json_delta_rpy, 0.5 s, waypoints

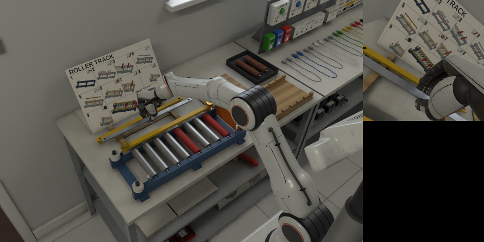R 828 44 77, 0 1 -100, 100 -2 0, 13, tips 21 51 175, 34 85 177, 9 86 177, -14 59 81, -30 59 74. Base. Camera -122 564 1106, 58 -42 -70, -59 -81 0

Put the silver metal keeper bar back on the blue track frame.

{"arm": {"position": {"x": -37.7, "y": -4.2, "z": 47.2}, "rotation": {"roll": -0.1, "pitch": 0.2, "yaw": -23.0}, "grip": 0.00, "thumb": {"thumb_x": 4.2, "thumb_y": 37.2, "thumb_z": -16.1}, "index": {"index_x": -3.5, "index_y": -19.5, "index_z": -7.8}, "middle": {"middle_x": -0.5, "middle_y": -19.0, "middle_z": -9.0}, "ring": {"ring_x": -1.0, "ring_y": 2.0, "ring_z": -2.0}, "little": {"little_x": 0.1, "little_y": 0.4, "little_z": -1.3}}, "base": {"forward": -0.1, "left": 0.1, "turn_left": 0.0}}
